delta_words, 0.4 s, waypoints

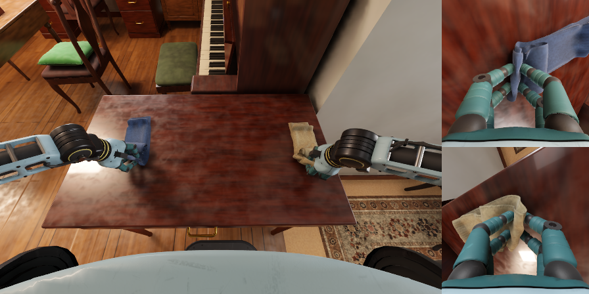R 312 543 268, 11 95 29, -34 31 -89, 3, tips 19 -8 131, 19 11 131, -19 12 132, -19 -14 132. L -309 547 297, 8 93 35, 21 -36 91, 5, tips 19 13 132, 19 -8 133, -19 -12 132, -19 10 133. Base. Head 0 58. Camera 704, 0 85 53, 100 0 0

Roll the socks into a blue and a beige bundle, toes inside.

R left 4 up 13 near 42 tipnear 9 ccw 3 tipleft 2 close 2t500503500i500499499m500494499r500506499 L right 1 up 14 near 66 tipnear 8 ccw 2 tipleft 2 close 5t500483492i500526486m500526487r500473486 B500500500
